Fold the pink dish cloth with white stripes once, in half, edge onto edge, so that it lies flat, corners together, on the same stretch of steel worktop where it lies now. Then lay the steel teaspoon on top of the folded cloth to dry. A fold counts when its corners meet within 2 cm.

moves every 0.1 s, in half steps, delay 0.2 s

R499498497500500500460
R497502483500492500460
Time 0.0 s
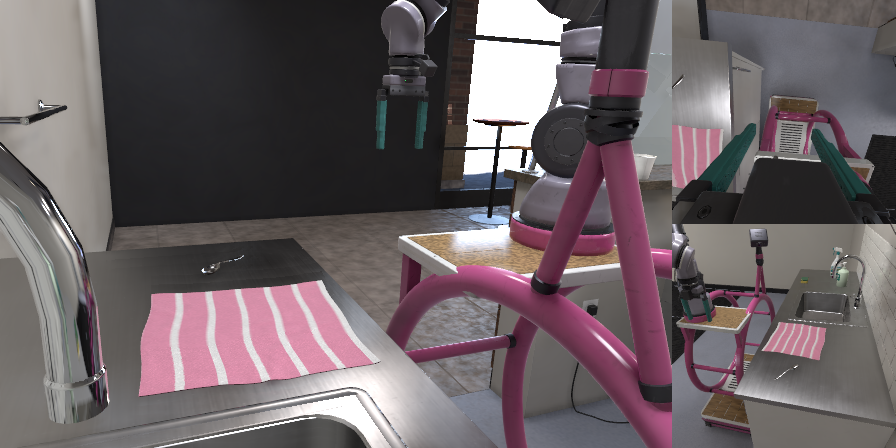C515 R535529522500600500594500535080e602408481

R492510461500478500460
R488518437500464500500
R484522418500454500460
R480526406500448500500
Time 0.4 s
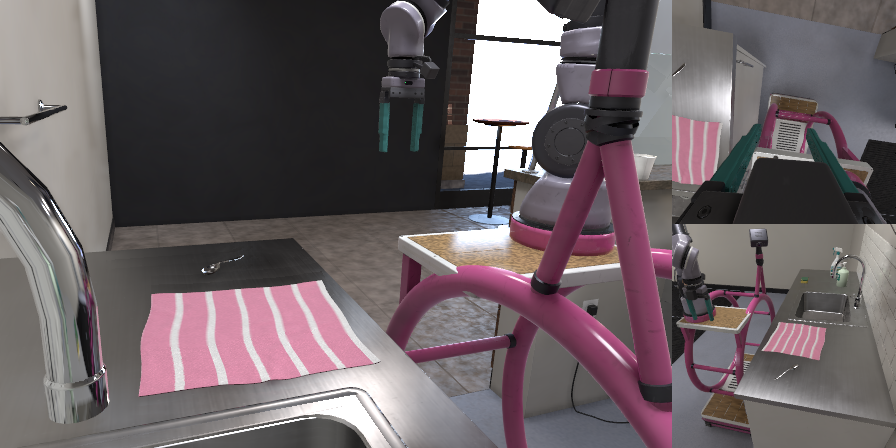C515 R534530517500600500590500545050e602408480

R479528400500444500500
R480530399500442500500
R480528399499442502500
R479530398499442502500
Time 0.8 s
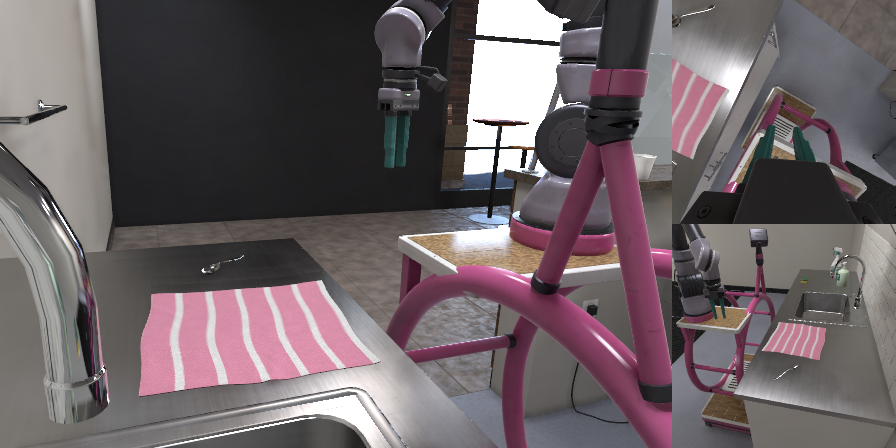C515 R530536498500600500566499575025e601408479

R479530398500444500500
R479528398498444499500
R479528398497442501500
R479528398499442502500
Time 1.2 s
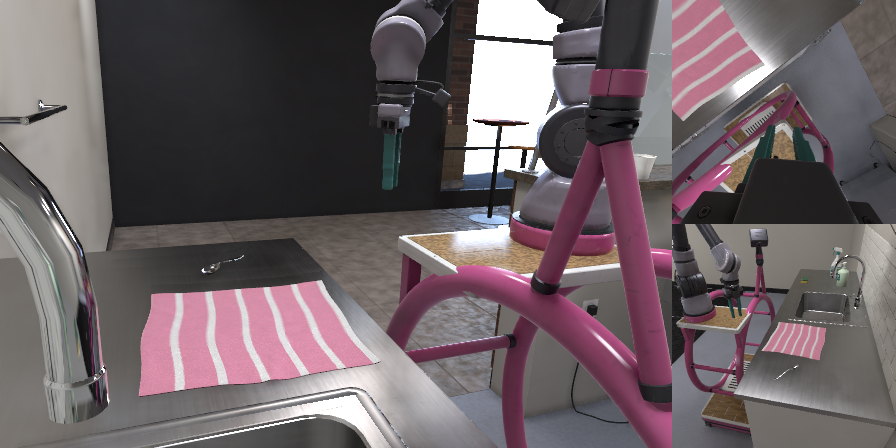C515 R526543477500600501530499595025e594409479

R480530399500442500500
R480530399500442500500
R480530399497442501500
R480528399497444501500
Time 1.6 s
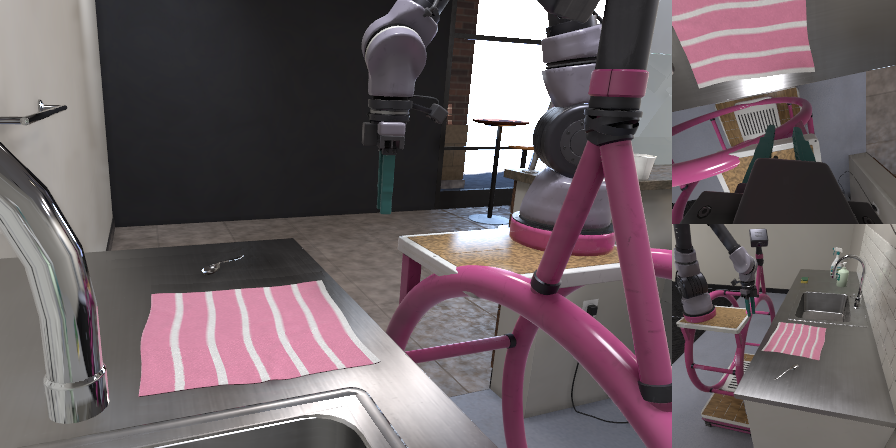C515 R522549456500600501488499599025e582411478

R480528399500444500500
R478530395500442500500
R477534392499444502500
R479538393499444502500
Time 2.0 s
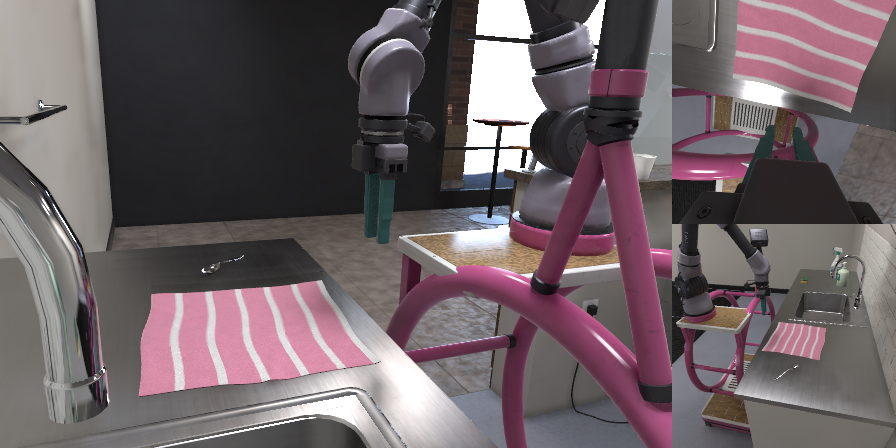C515 R517555434500600501449500586025e567416474

R482544400499444502500
R484550415500450500500
R487556432500460500500e442548450
R492556454499474502500e456542457
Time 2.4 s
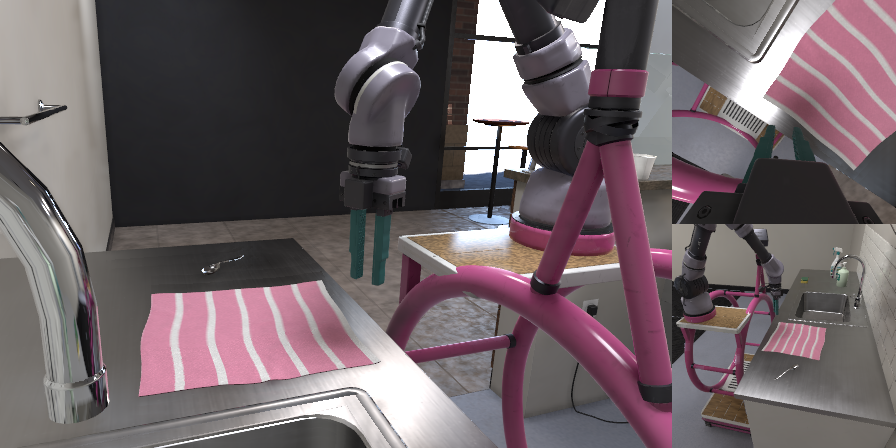C515 R513564413500600501419500559025e550425465

R496554476e466534468
R498538492e479522481
Re492510490
hold
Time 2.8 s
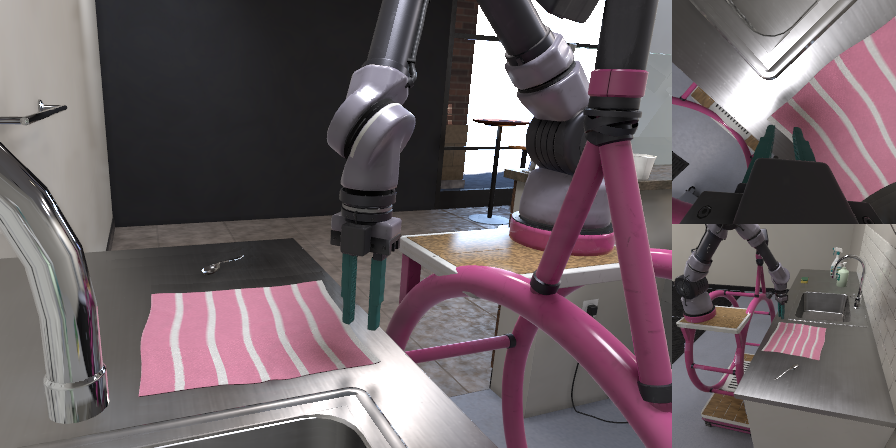C515 R511576405500600501411500545025e540434456

R502498501
hold
R507508497
R515520495
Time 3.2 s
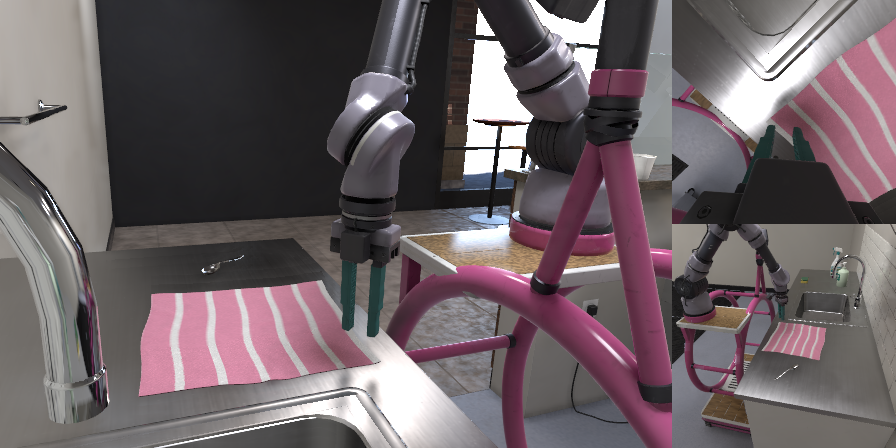C515 R511577405500600500411500546025e539435455

R519530496
R517532497
R510528499
R504522498
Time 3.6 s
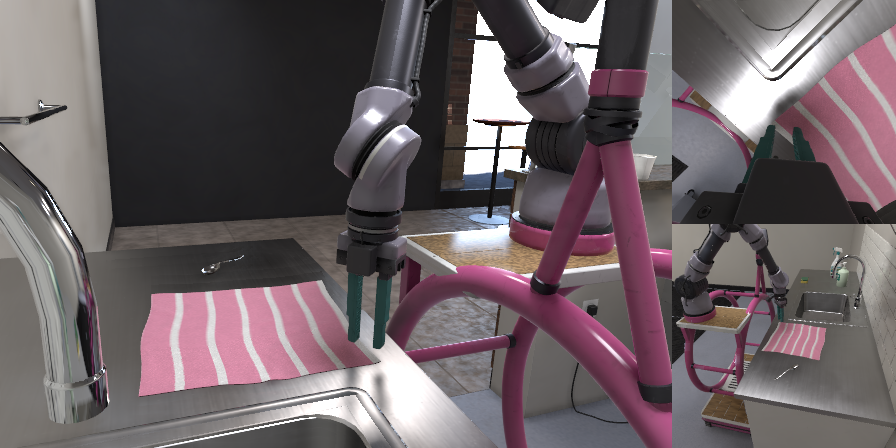C515 R514582404500600500411500546025e538437453

R501516498
R501510498
R502506501
hold
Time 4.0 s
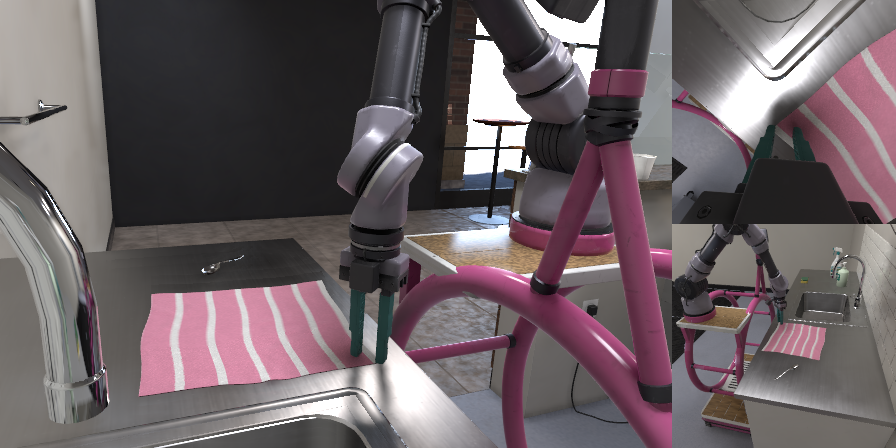C515 R514586404500600500411500546025e536439449

R502504501
hold
hold
R502504501500500500490
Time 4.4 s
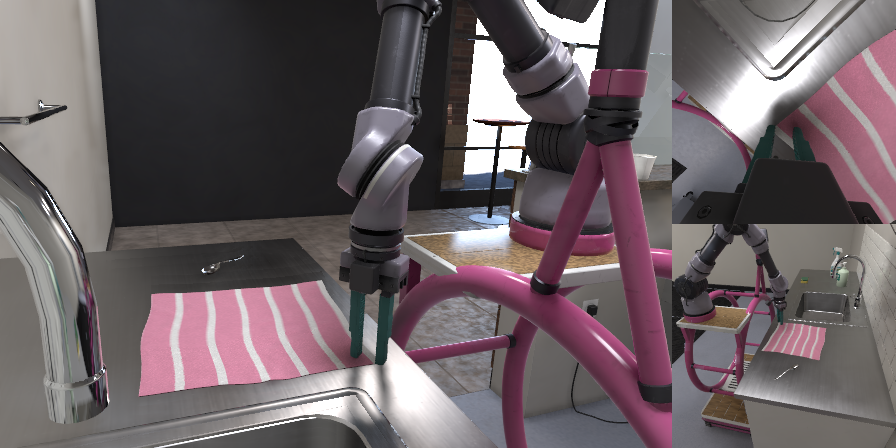C515 R514587404499600500411500546025e536440449

R502502501500500500490
R502502501501500498490
R500500500
R500500500500500500492
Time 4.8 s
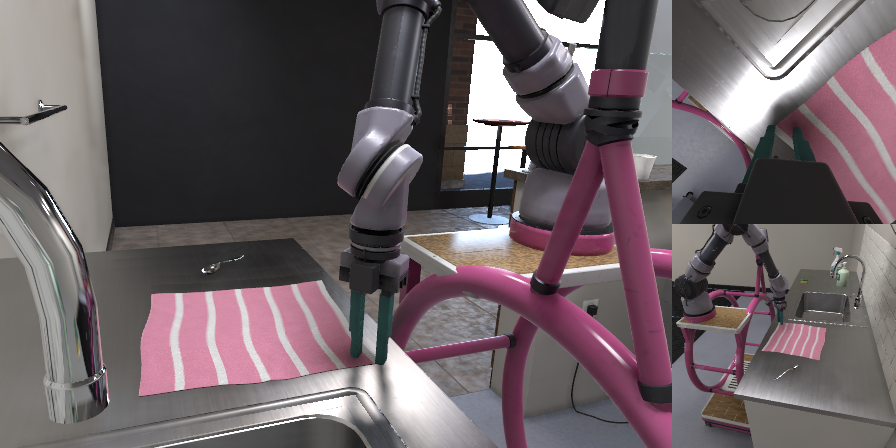C515 R514586404500600500411500546025e536439449

R503500499500500500493
hold
R503502499500500500495
hold
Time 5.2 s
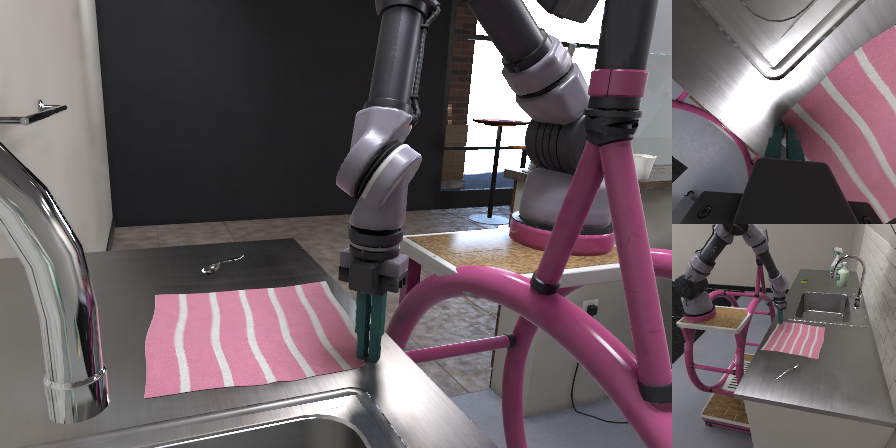C515 R514586404500600500411500546006e535440450

R500500500
hold
hold
R500498500
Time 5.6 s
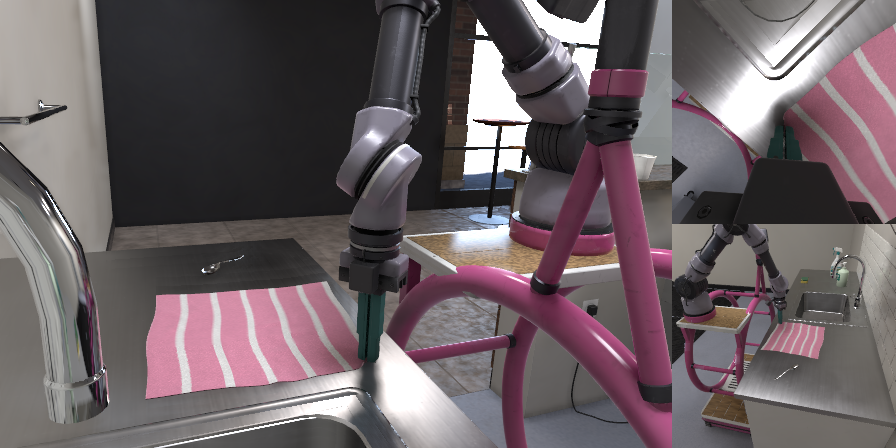C515 R514586404500600500411500546002e535440450

R491488506500504500500
R480476513500508500500
R467464521500512500500
R461460527500514500500
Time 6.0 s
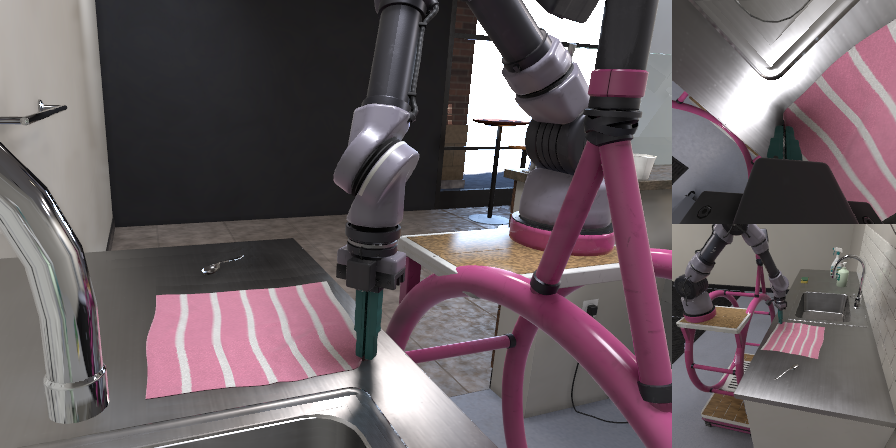C515 R513585405500600500412500547002e535439451

R452460533500520500500
R446466539500524500500
R443472544500526500500
R440482547502530501500
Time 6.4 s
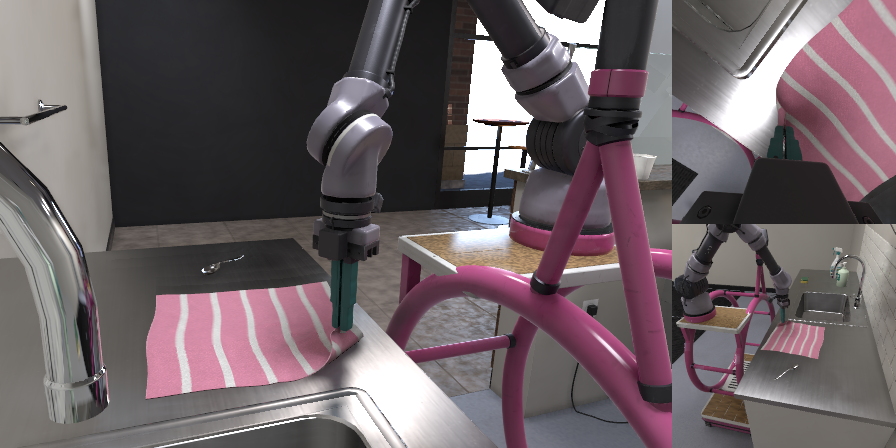C515 R504577411500600500418500558002e536436458

R443490551502532501500
R446496553500534500500
R448500557500536500500
R452502559500536500500
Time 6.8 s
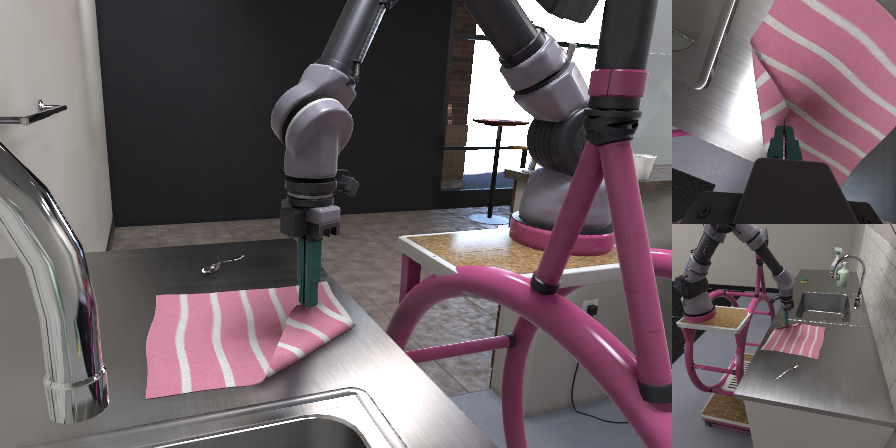C515 R492574421500600500433500574002e535436465

R458498564502538501500
R466492566500540500500
R474482565499540502500
R480474563499538502500
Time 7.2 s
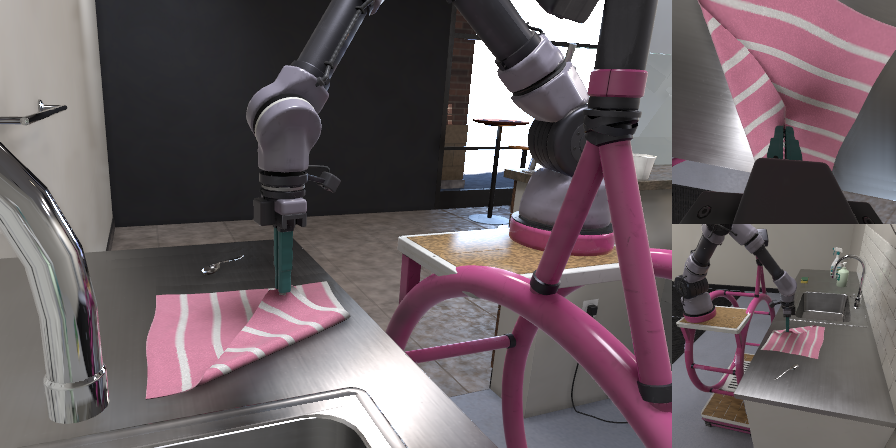C515 R482574434500600500455500589002e533437471

R487466553502538501500
R488460547501540498500
R490456534500540500500
R490456529500538500500
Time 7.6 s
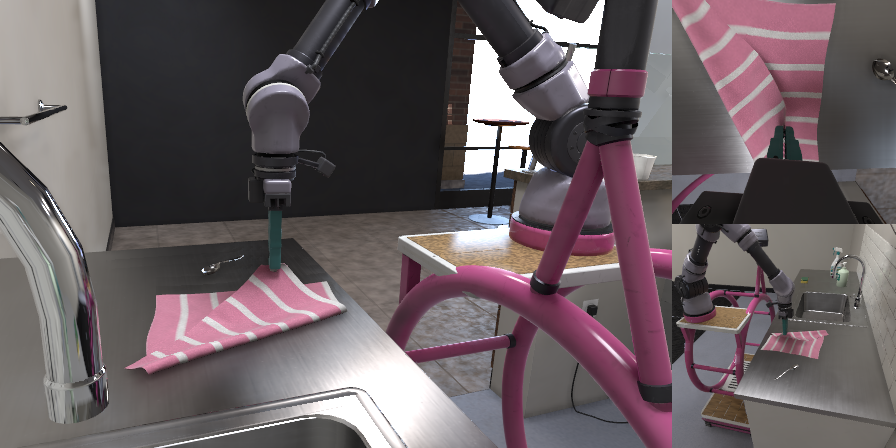C515 R478569447500600500481500598002e536434476

R493456522500538500500
R492456519500540500500
R493456517500540500500
R495456516501538498500
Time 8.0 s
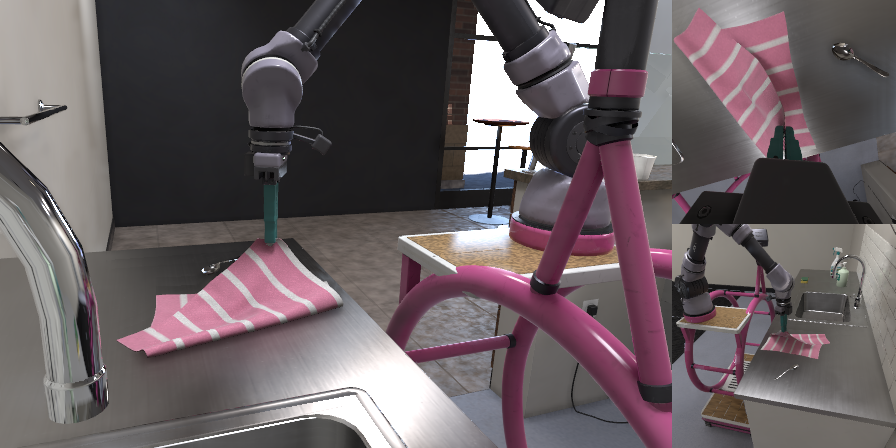C515 R475560453500600500510500600002e541430478

R498460513501534498500
R500466512500530500500
R499472509500524500500
R500478507500518500500
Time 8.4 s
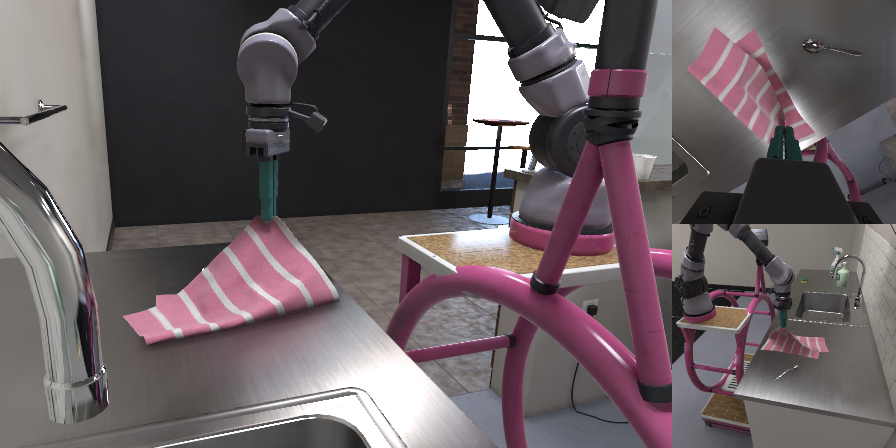C515 R474552456500600500535500594002e546427477

R501488503500510500500
hold
hold
hold
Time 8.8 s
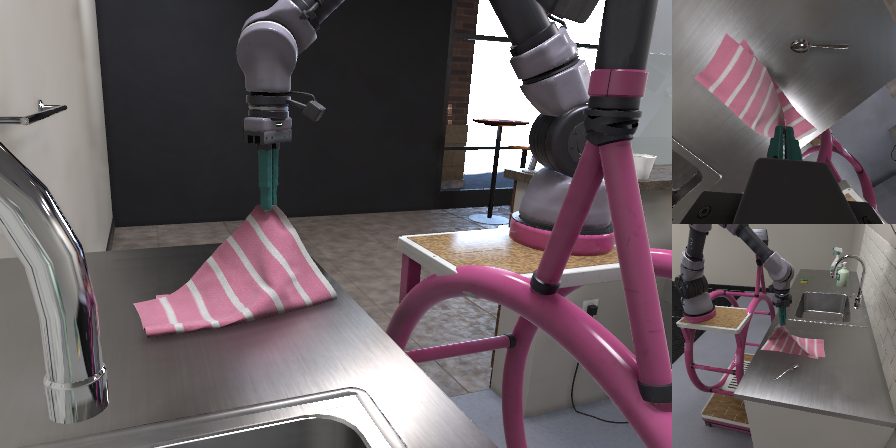C515 R474548457500600500545500589002e548425477

hold
hold
R504498498
R504496498
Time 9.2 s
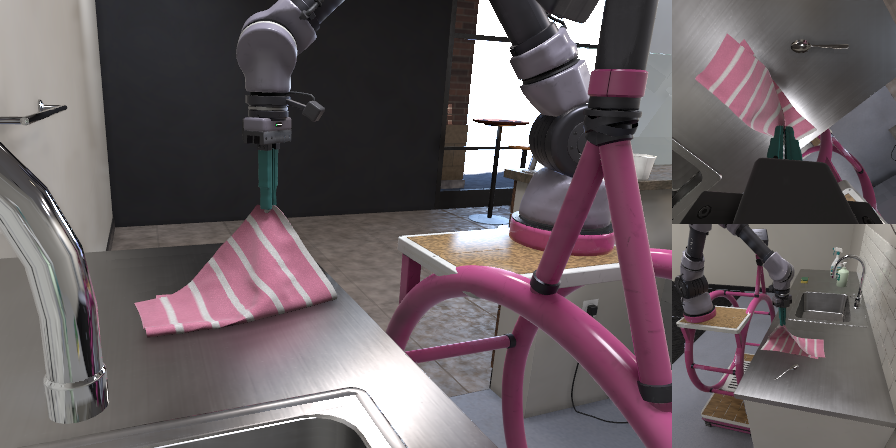C515 R474548457500600500545500589002e548425477

hold
hold
hold
hold
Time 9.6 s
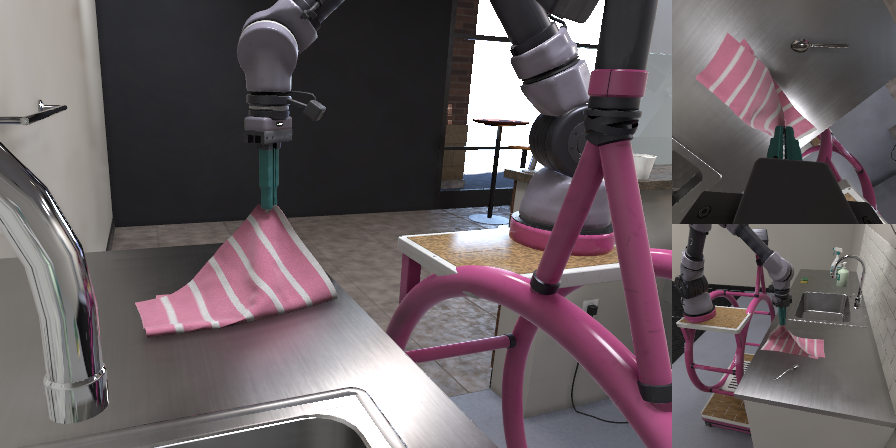C515 R474548457500600500545500589002e548425477

hold
R514508504
R528518509
R539528514
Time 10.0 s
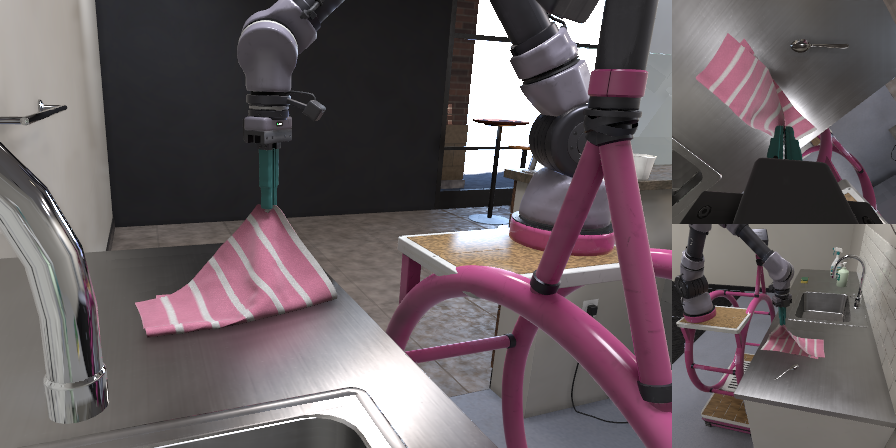C515 R474548457500600500545500589002e548425477

R545534515
R548544515
R548552510
R544560510
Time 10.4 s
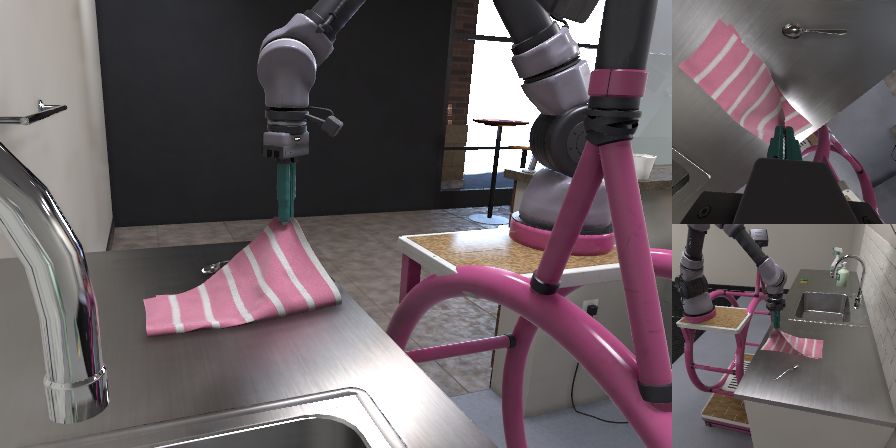C515 R482555460500600500545500589002e550424478

R538564508
R532566509
R528566511
R522560514
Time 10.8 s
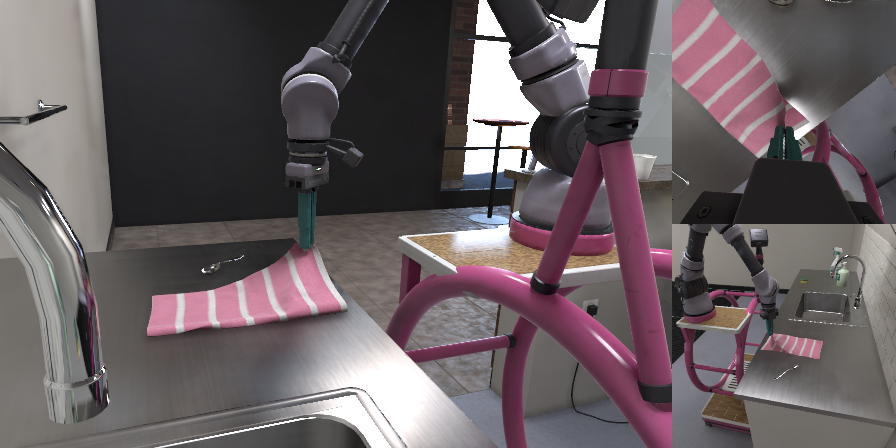C515 R491568462500600500545500589002e547426478

R516552515
R513538513
R510528511
R506514506
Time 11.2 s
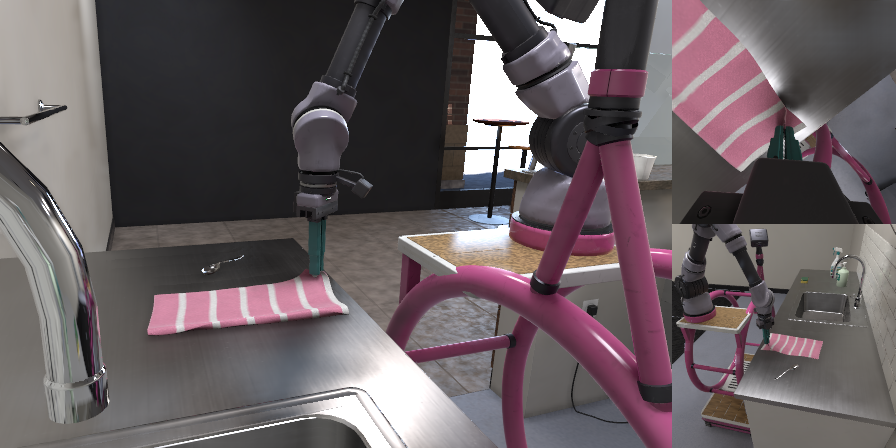C515 R495580465500600500545500589002e540431478

R502504501502502501500
hold
hold
hold
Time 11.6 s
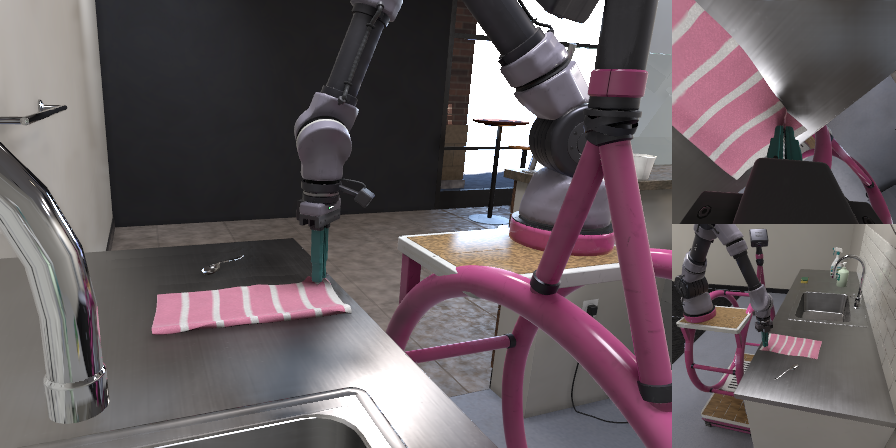C515 R496583466500600500546500589002e538433478

hold
R501498498500500500524
hold
hold
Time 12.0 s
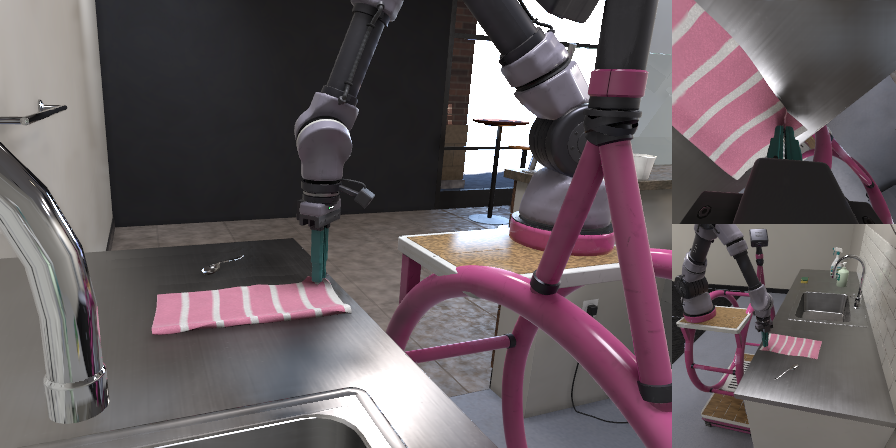C515 R496583466500600500546500589002e538433477

hold
hold
hold
R506500506
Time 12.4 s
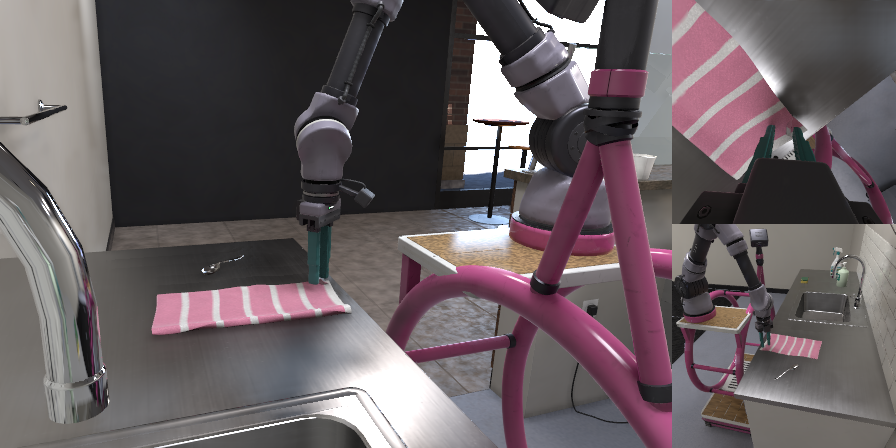C515 R495583466500600500546500589026e538433477

R512506518
R516508527
R518508531
R518506531
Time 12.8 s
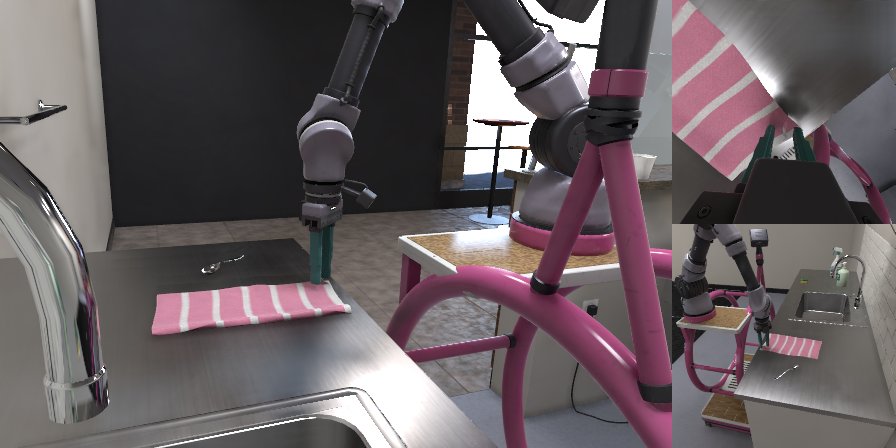C515 R497584469500600500546500589026e538433478

R516504527
R511502517
R505500508
hold
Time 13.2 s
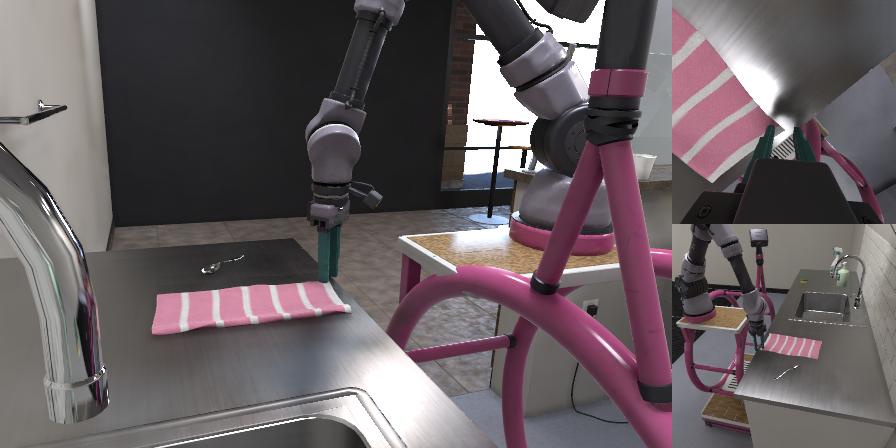C515 R500586475500600500546500589026e538433482

hold
hold
R498474499
R494452501500496500500
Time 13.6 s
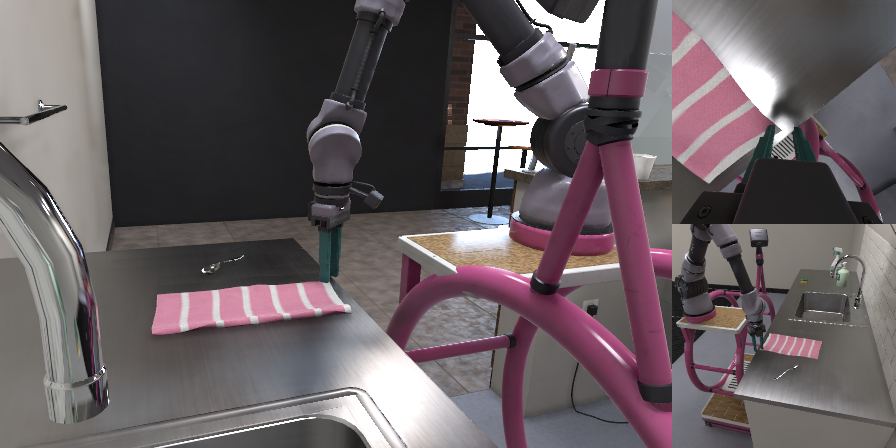C515 R500586475500600500546500589026e538433483

R489446502500480500500
R483456508500462500500
R473464509500448500500
R463468512500442500500
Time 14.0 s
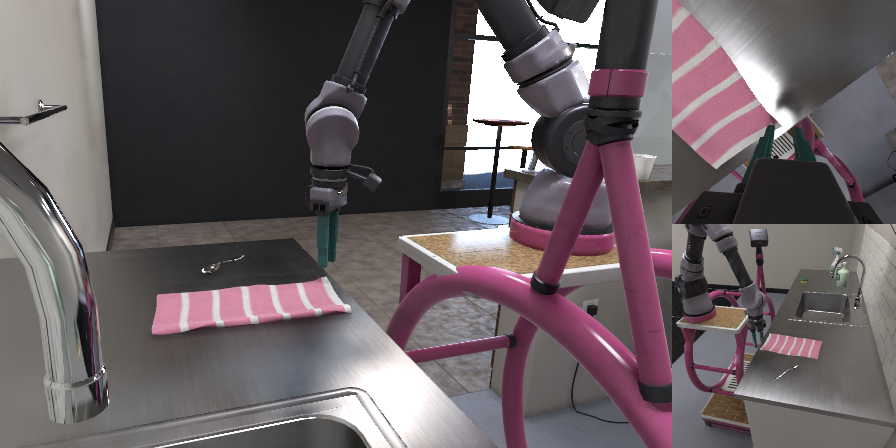C515 R498578476500600500537500593026e543429484

R454476515500440500500
R447482518500440500500
R439488520500440500500
R433492523500440500500
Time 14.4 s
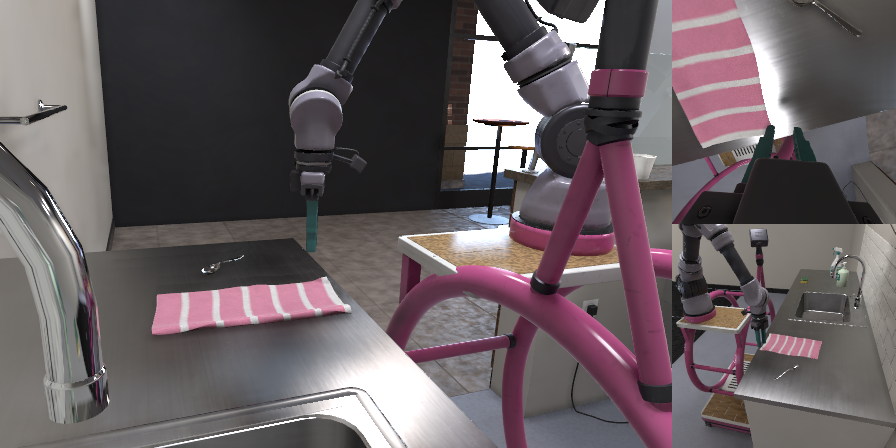C515 R490572479500600500496500600026e545428491

R428496527500442500500
R426500526500442500500
R427502524500440500500
R430504523502440501500
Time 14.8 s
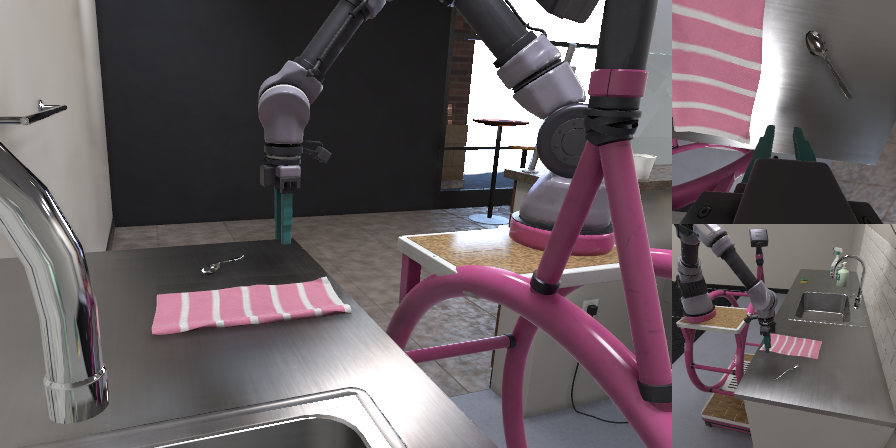C515 R475571484500600500455500589026e540434500

R434506524502440501500
R438508522500440500500
R446510520499446502500
R454510515499452502500
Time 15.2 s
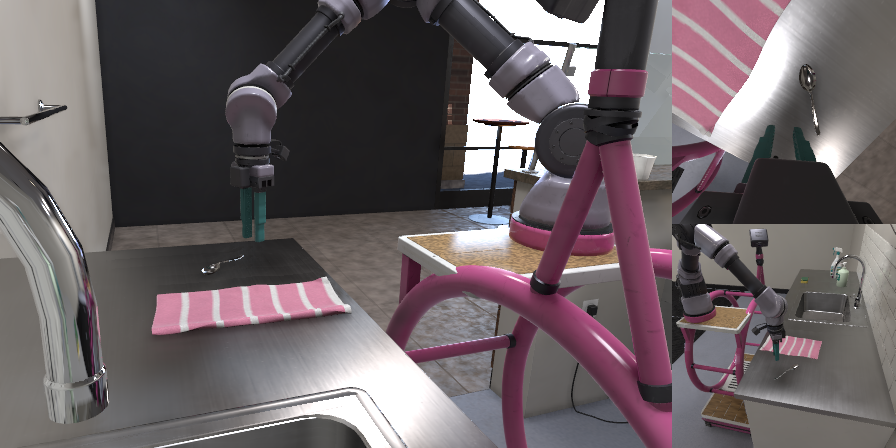C515 R461572489501600500421500562026e532443507

R461508513502468501500
R466508511502484501500
R480504506
R493502503499498502500
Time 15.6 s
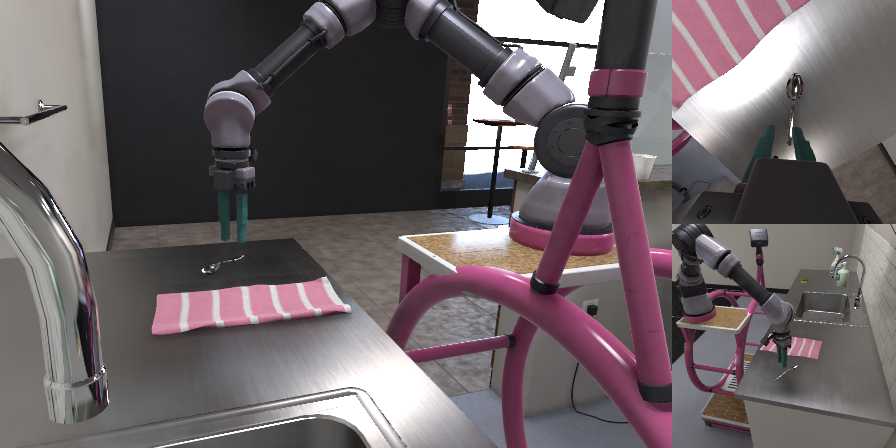C515 R451574493500600500407500536026e527452512

hold
R503498499500500500500
hold
hold
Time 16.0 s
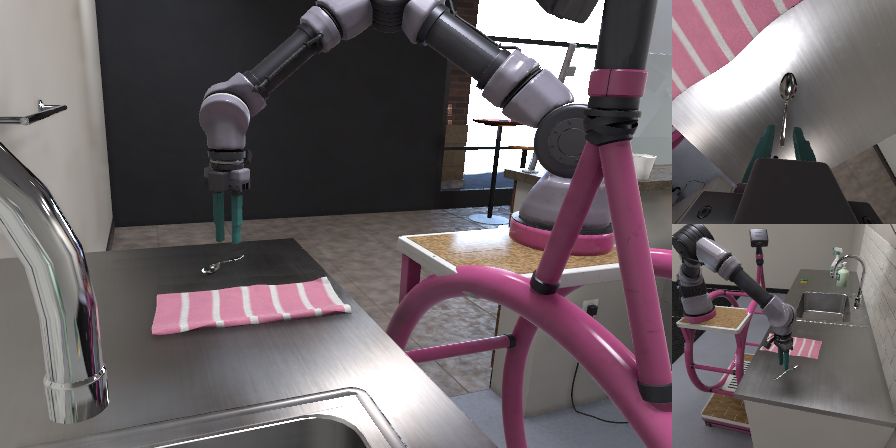C515 R449575494500600500406500535026e525454513

R501516498
R501534498
R501542498
R501538498
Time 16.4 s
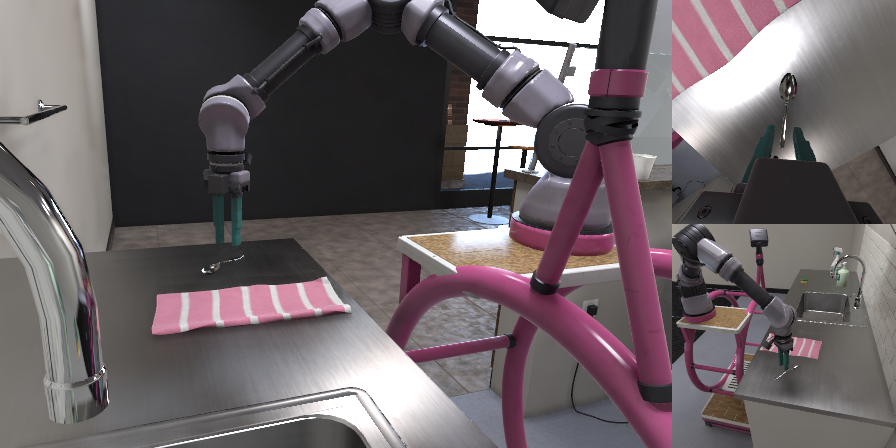C515 R449577493500600500406500535026e525455513

R501530498
R501522498
R503510499
hold
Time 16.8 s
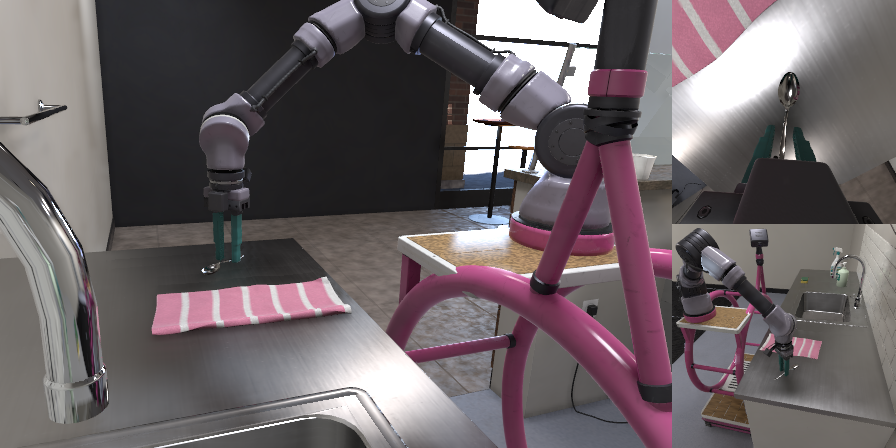C515 R449585493500600500406500535026e522460513

hold
hold
hold
R500498500500500500497
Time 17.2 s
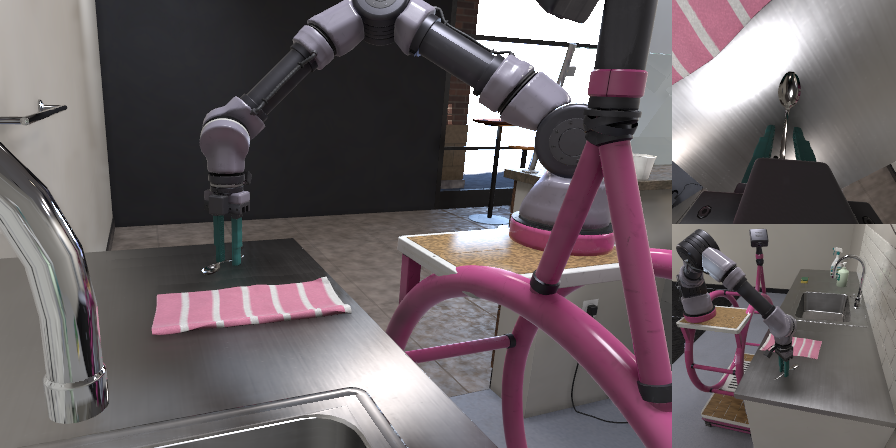C515 R449586493500600500406500535026e521460513

R501498498500500500497
R501498498
hold
R503498499500500500497
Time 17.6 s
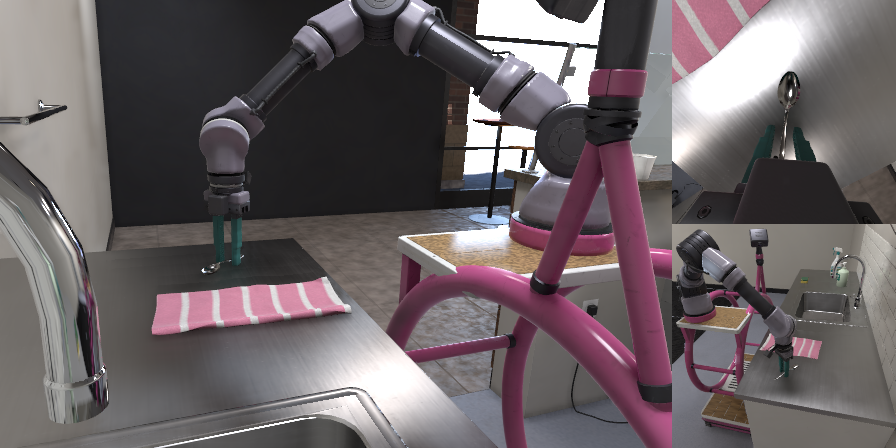C515 R449586493500600500406500535024e521461513

R503498499
R501498498502500501497
hold
R501496498500500500497
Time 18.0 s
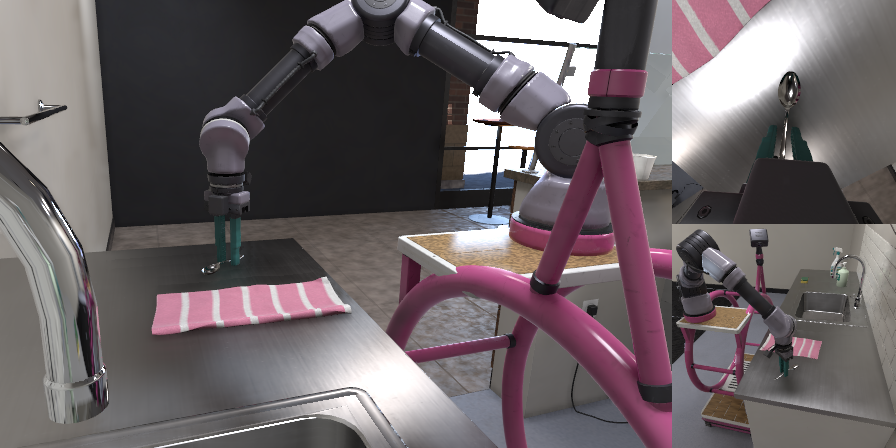C515 R449586493500600500406500535017e521461513

hold
R503498499500500500497
hold
R503498499500500500497
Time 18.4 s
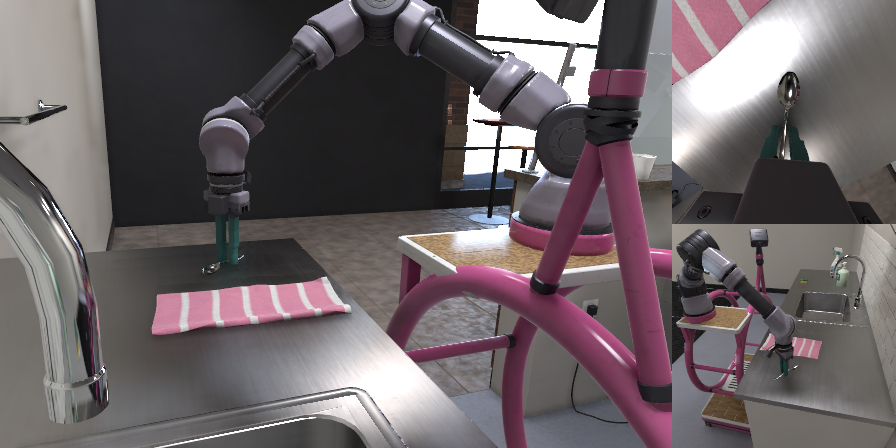C515 R449586493500600500406500535011e521460513

hold
R501498498500500500497
hold
hold
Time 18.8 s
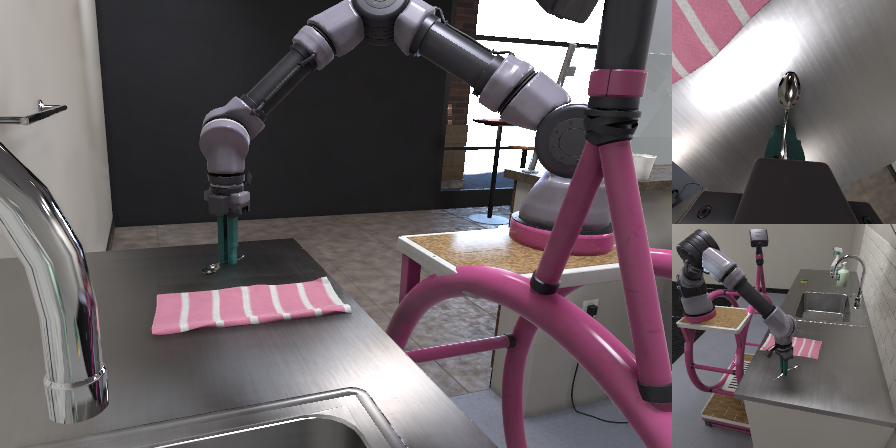C515 R449586493500600500406500535006e521460513

R501496498500500500506
hold
hold
R503498499
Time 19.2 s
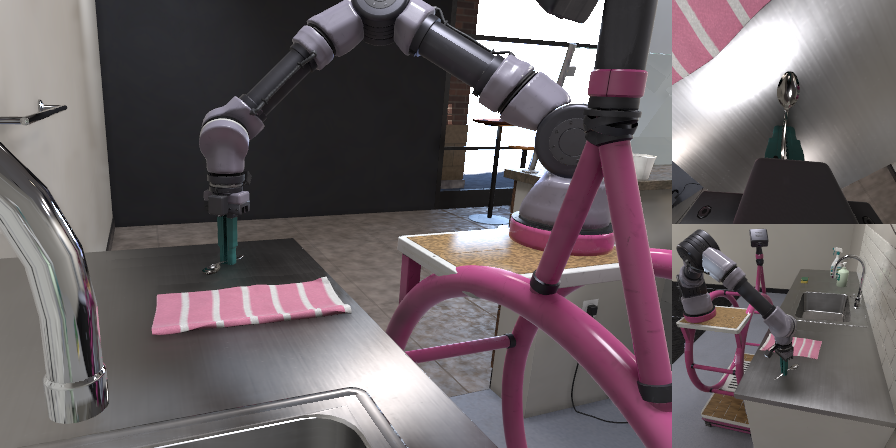C515 R449586493500600500406500535006e521460513

hold
hold
hold
R501478498
